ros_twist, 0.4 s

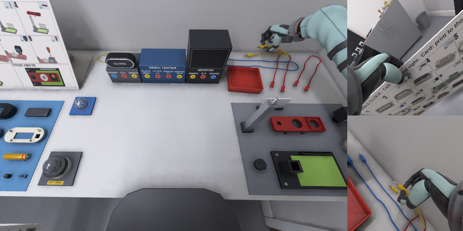R 694 -349 874, 10 13 -99, 97 19 12, 1, tips 15 29 90, 15 48 91, 6 38 53. L -127 631 732, -1 -1 -100, -1 -100 1, 0, tips 14 -38 103, 19 -47 104, 5 -48 104. Base. Head 0 49. Camera 179 0 1267, 48 0 -88, 0 -100 0

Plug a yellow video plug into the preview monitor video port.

right_twist: {linear: {x: -0.007, y: -0.003, z: 0.228}, angular: {x: -0.01, y: 0.00, z: -0.61}}
right_gripper: {position: 0.000}
right_thumb: {thumb_x: 0.000, thumb_y: 0.000, thumb_z: 0.000}
right_index: {index_x: 0.000, index_y: 0.000, index_z: 0.000}
right_middle: {middle_x: 0.000, middle_y: 0.000, middle_z: 0.000}
left_twist: {linear: {x: 0.000, y: 0.000, z: 0.000}, angular: {x: 0.00, y: 0.00, z: 0.00}}
left_gripper: {position: 0.000}
left_thumb: {thumb_x: 0.000, thumb_y: 0.000, thumb_z: 0.000}
left_index: {index_x: 0.000, index_y: 0.000, index_z: 0.000}
left_middle: {middle_x: 0.000, middle_y: 0.000, middle_z: 0.000}
cmd_vel: {linear: {x: 0.000, y: 0.000}, angular: {z: 0.000}}
head: {pan: 0.00, tilt: 0.00}
